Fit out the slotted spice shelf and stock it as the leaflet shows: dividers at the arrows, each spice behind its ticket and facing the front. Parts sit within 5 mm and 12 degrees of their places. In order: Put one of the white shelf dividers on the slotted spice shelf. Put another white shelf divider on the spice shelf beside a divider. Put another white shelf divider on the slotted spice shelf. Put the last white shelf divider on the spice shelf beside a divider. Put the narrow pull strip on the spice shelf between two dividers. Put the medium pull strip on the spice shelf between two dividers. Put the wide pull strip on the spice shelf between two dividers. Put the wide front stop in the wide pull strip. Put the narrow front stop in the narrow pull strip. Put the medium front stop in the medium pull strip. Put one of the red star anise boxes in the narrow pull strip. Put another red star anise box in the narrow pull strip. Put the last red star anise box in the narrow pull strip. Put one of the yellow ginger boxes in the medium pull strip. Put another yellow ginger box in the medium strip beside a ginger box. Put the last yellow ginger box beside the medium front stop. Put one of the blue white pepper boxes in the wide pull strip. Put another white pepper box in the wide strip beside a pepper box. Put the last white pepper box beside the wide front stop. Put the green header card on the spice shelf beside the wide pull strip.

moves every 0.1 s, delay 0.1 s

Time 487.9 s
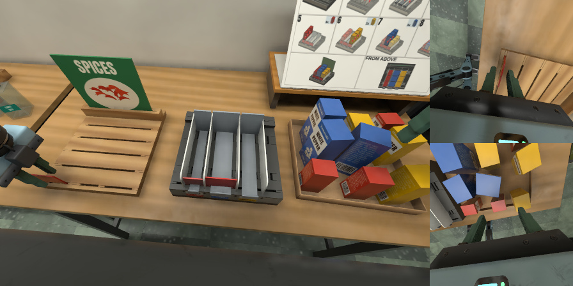C554 R593559301500600500600500492070e642528245 L403598300501600498509501600024e356538240

hold
hold
hold
hold
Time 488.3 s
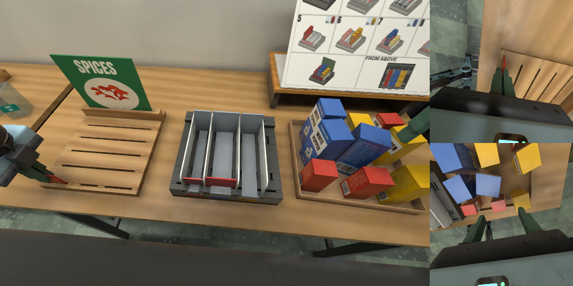C554 R593559301500600500600500492070e642528245 L403598300501600499509501600002e356538240

L500495499
L500489499
L502483499
L504478498
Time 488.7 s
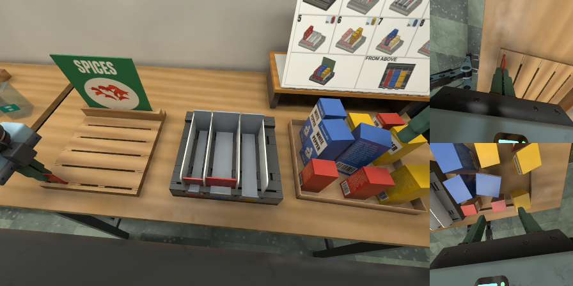C554 R593559301500600500600500492070e642528245 L403595300502600499509501600002e356537240

L507470499
L509463500
L516461499
L524462498
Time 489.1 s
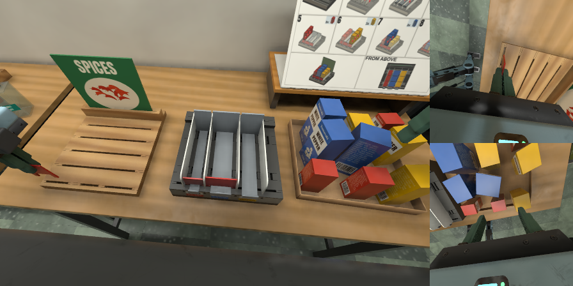C554 R593559301500600500600500492070e642528245 L406582300501600499509501600002e356536242

L533471498
L541482498
L546492498e514478537
Re500500500 L548498498
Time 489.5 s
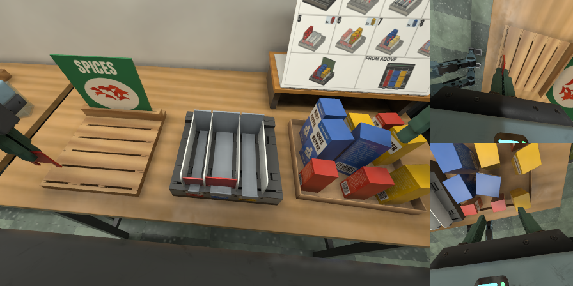C554 R593559301500600500600500492070e642528245 L420570299501600499509501600002e359529254

L549501498e522479539
L548501498
L548497498
L548500497
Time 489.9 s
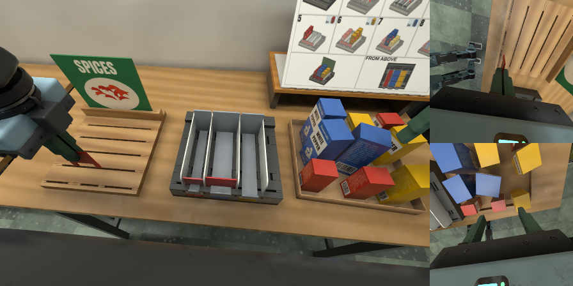C554 R593559301500600500600500492070e642528245 L441569298501600499509501600002e369520272

L548501497e538482536
L548501497
L548500498
L548499498
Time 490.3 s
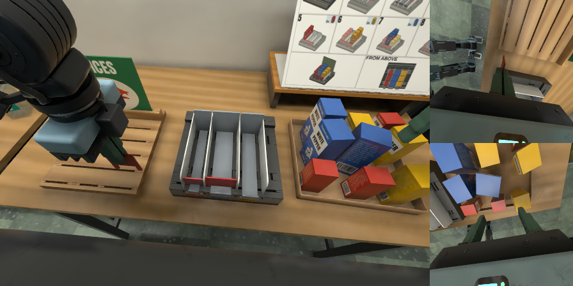C554 R593558301500600500600500492070e642528245 L463569296501600498509502600002e386512288

L548500498e547487525
L549500498
L548500497
L548501497
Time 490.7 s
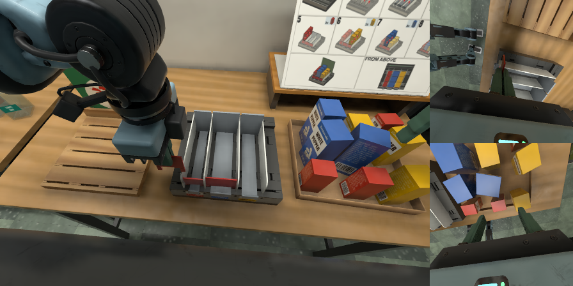C554 R593559301500600500600500492070e642528245 L484569296501600498509502600002e407507300

L548500497e549494510
L547500497
L546500497
L543500498
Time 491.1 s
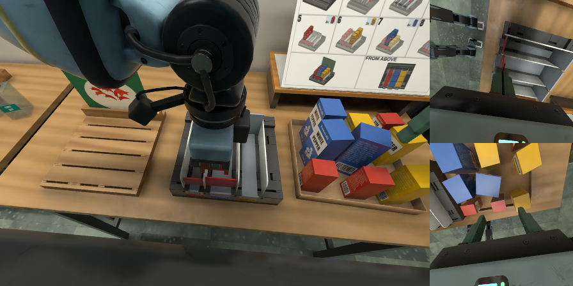C554 R593559301500600500600500492070e642528245 L505569294501600498509502600002e429505305

L536503498
L527506499
L515509499
L505509500e506501500
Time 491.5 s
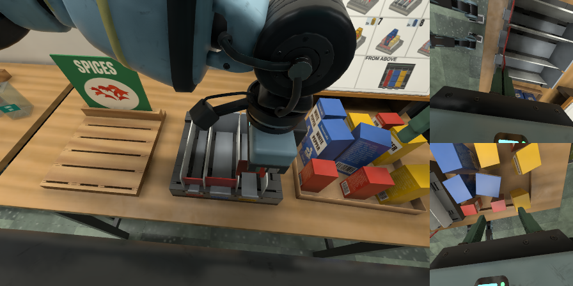C554 R593559301500600500600500492070e642528245 L521570293501600498509502600002e445506305

L500506500
hold
hold
hold
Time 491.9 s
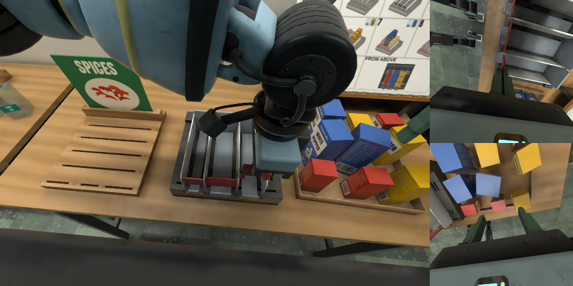C554 R593559301500600500600500492070e642528245 L523573293501600498509501600002e447507306

L500500501
L500502501500499500500
L500504501
L500505500
L500505500
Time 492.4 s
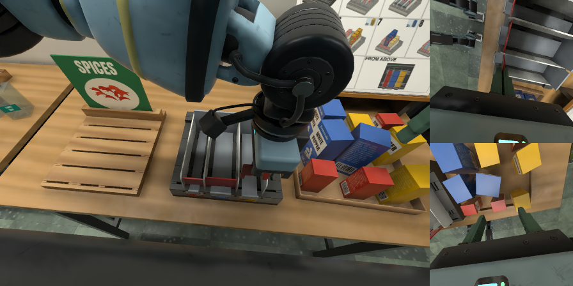C554 R593559301500600500600500492070e642528245 L523574293502600498508501600002e447507306

L500505499
L499506499
L499506500
L500506500
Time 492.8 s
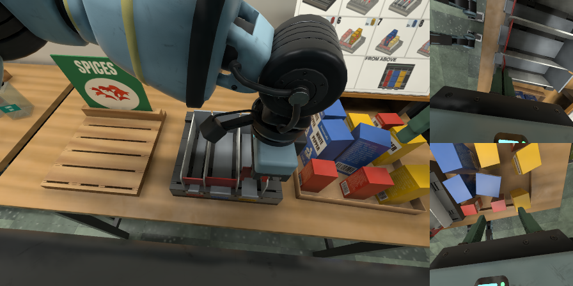C554 R593559301500600500600500492070e642528245 L523577293501600499508501600002e447508306

L500505500
L500505500
L500505500
L500505500
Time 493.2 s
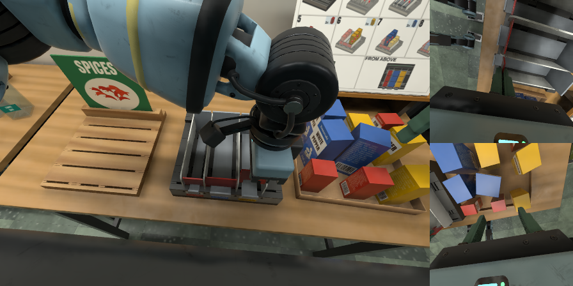C554 R593559301500600500600500492070e642528245 L523579293501600498508501600002e447510307

L500505500
L500506500
L500506500
L500506500
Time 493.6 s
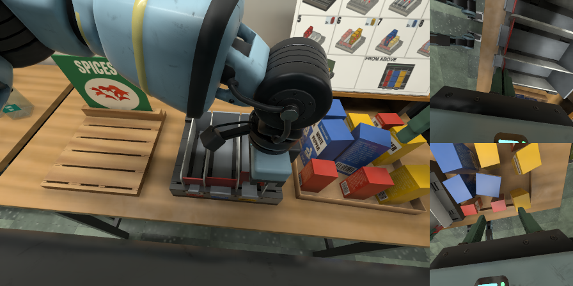C554 R593559301500600500600500492070e642528245 L523581293501600498508501600002e448511307

L500505500
L500505500
L500505500
L500506500
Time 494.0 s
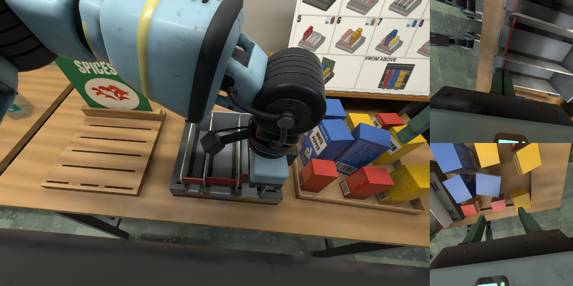C554 R593559301500600500600500492070e642528245 L523584293501600498508501600002e448512307

L500506501
L500506501
L500506500
L500506500
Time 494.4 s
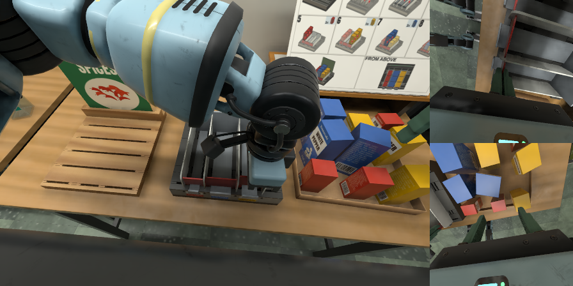C554 R593559301500600500600500492070e642528245 L523586293501600498508501600002e448514308

L500506500
L500505500
L500505500
L500506500
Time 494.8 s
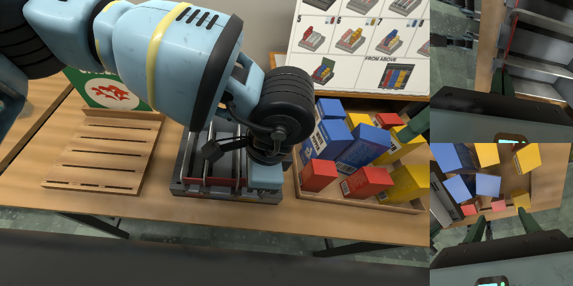C554 R593559301500600500600500492070e642528245 L523589293501600498508502600002e449515308

L500505500
hold
hold
L500500500
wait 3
L500500500500500500518
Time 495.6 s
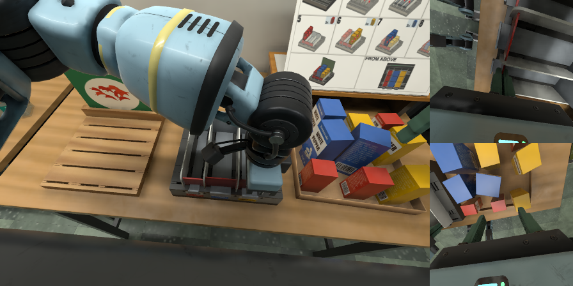C554 R593559301500600500600500492070e642528245 L523590293501600498508501600002e449516308

hold
hold
hold
L500499500
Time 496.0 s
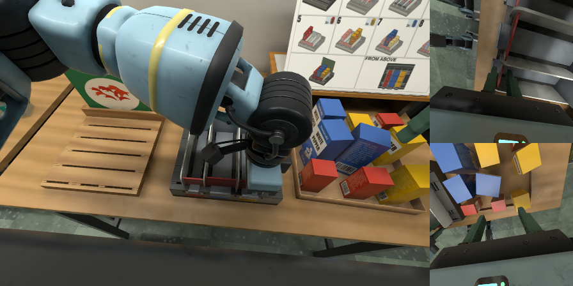C554 R593559301500600500600500492070e642528245 L523590293501600498508501600020e449516308

L500495500
L500489500
L500480500
L499472500
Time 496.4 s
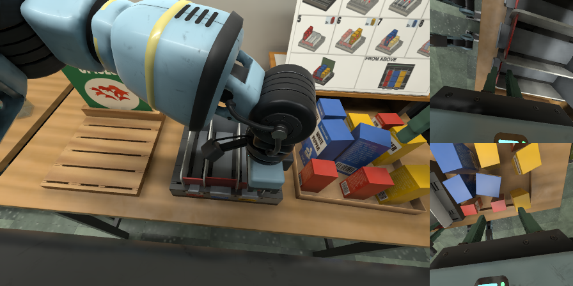C554 R593559301500600500600500492070e642528245 L523587293501600498508501600020e448515308

L496467502
L491465505500500500504
L479471511
L468479517
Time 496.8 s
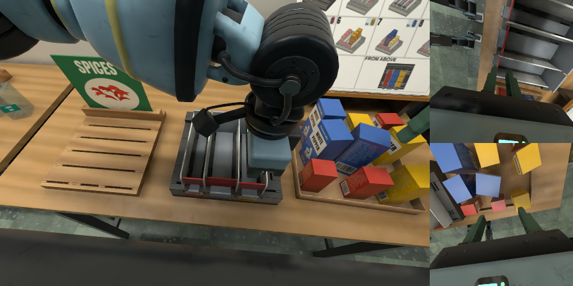C554 R593559301500600500600500492070e642528245 L519572295502600499508501600024e444508306

L461484521e458494496
L458485523
L458486523
L458487523
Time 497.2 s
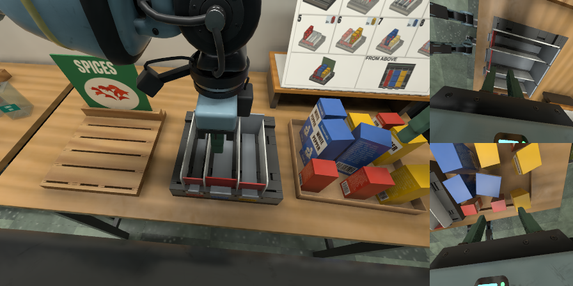C554 R593559301500600500600500492070e642528245 L502565304502600499508501600024e427506305

L459487522
L459486522e465499488
L460486522
L460486521500500500505
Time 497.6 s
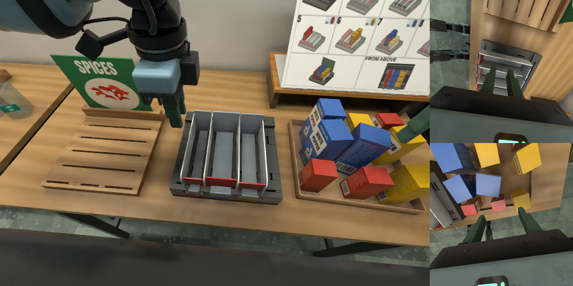C554 R593559301500600500600500492070e642529245 L484559314502600499508501600024e409507301

L460487521
L459486521
L459487522500500501500e478501486
L460487522
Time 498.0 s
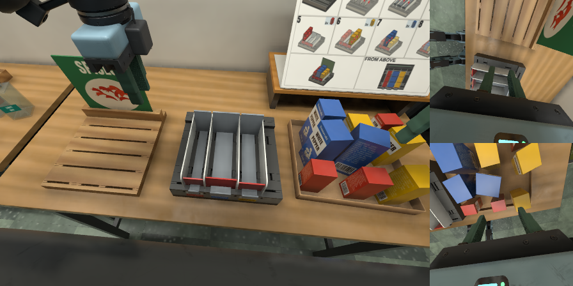C554 R593559301500600500600500492070e642528245 L466553324502600498508501600029e396509295

L461487523
L461488525500500501503
L461491528
L464493531
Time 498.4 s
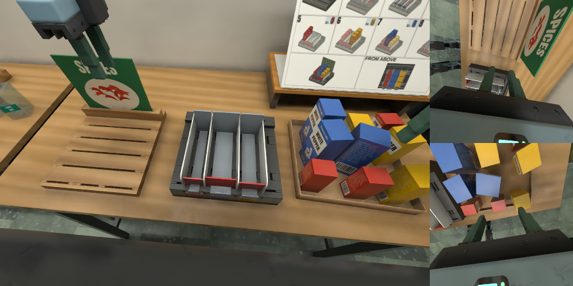C554 R593559301500600500600500492070e642528245 L448548334502600498508502600032e389510290

L467495532501500500496e500500500
L471497532
L477498528
L483500523
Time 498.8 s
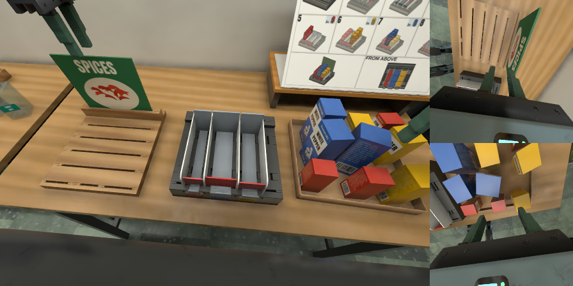C554 R593559301500600500600500492070e642528245 L434545348502600498508502600028e388510289

L488501517
L493500511
L497500505
hold
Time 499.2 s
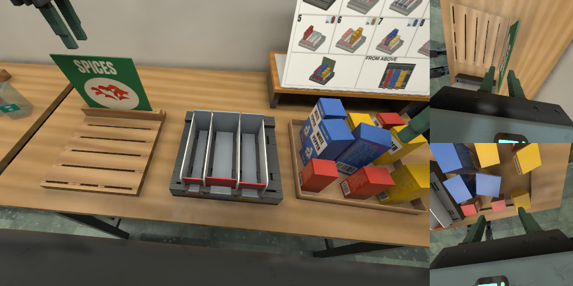C554 R593559301500600500600500492070e642528245 L430545355502600499508501600028e391511292

hold
R500500501
R503500504
R507501509500499500500
R512501517
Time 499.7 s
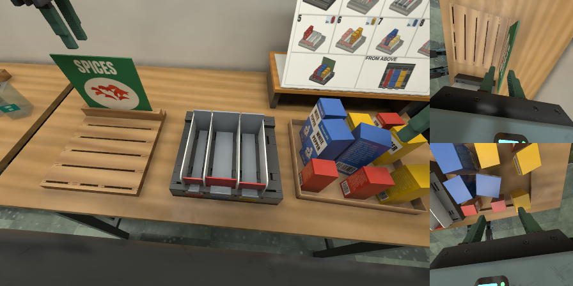C554 R594559301500600500600500492070e642528246 L430545355502600499508501600028e391511292

R517500524500499500503
R522501530500498500500
R525502536500497500495
R527502539500497500500e491497518
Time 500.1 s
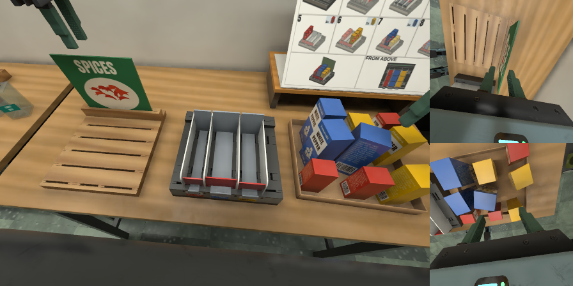C554 R601559311499600500600501494073e640529249 L430545355502600499508501600028e391511292

R528501541501497499500
R528503541501497499500
R527508539
R520517529501498500500
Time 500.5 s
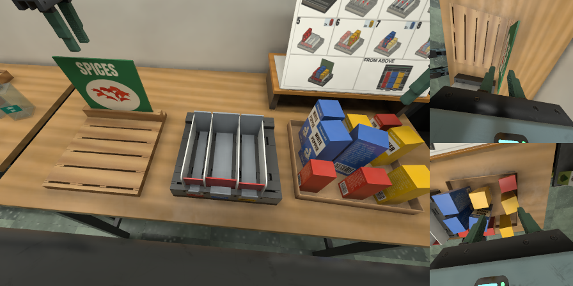C554 R613561329499600500600501499068e636530259 L430547355501600499508501600028e390511292

R512527517
R506529507
R501527502e502507498
R500526500
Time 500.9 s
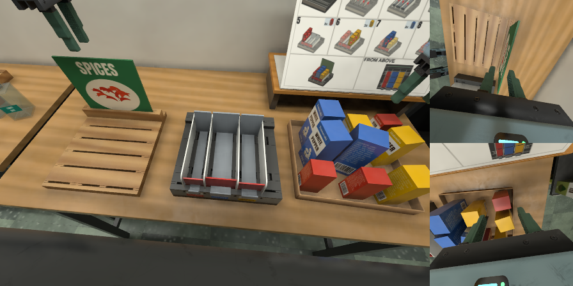C554 R619571338499600500600501500068e633533264 L430547355502600499508501600028e390511292

R500524500
R500524500
R500523500
R500519500
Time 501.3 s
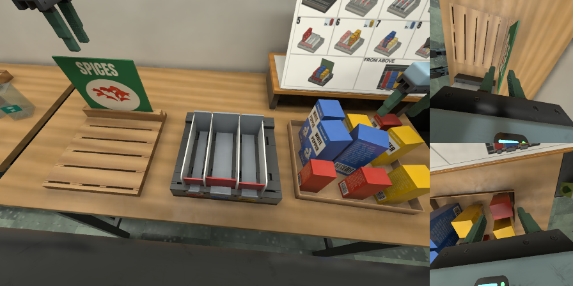C554 R619582338499600500600501500068e634537262 L430547355502600499508501600028e390511292

R499513500
R499506500
hold
R500500500
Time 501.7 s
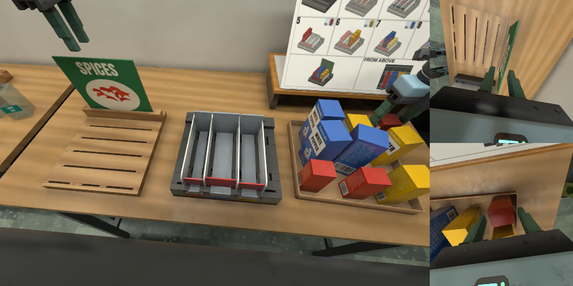C554 R619589338499600500600501500068e634539262 L430547355502600499508501600028e390511292

R500500500500500500476
hold
hold
hold
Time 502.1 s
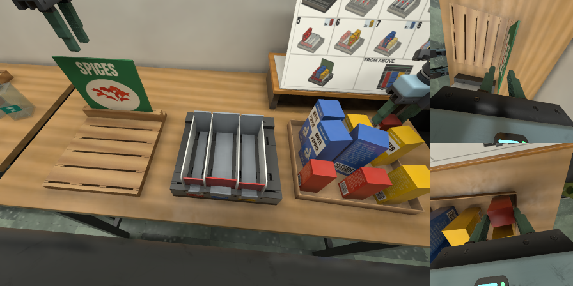C554 R619589338499600500600501500050e634539262 L430547355502600499508501600028e391511292

hold
R500500500500500500494
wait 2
R500494500
R500487500
R499479500
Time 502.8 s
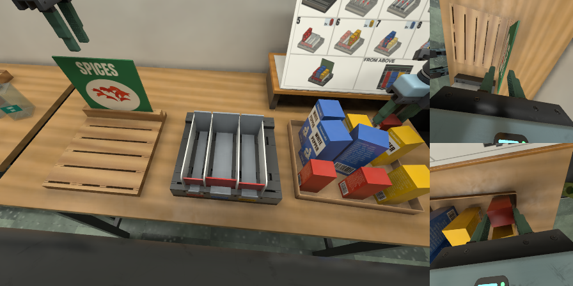C554 R619588338499600500600501500049e634539262 L430547355502600499508501600028e390511292

R499472500
R500463500
R500456500
R500453500
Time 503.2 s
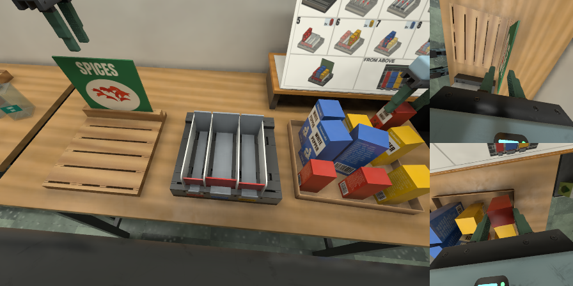C554 R619575338499600500600501500049e634535263 L430547355502600499508501600028e390511292

R499451500e493478507
R495452499500498499500e492473506
R488457499500496499500e492469504 Le501502501
R472476498499491500500e492477504
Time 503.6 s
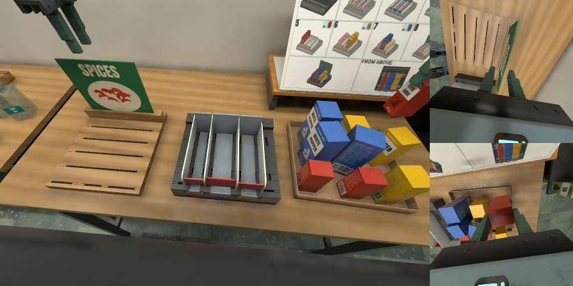C554 R618557339500600501600500501049e631528267 L430550356502600499508501600028e390512293

R458492496499486500500e493487504
R451493497501483500500e492487506
R451498497500483501500
R450501497499483501500
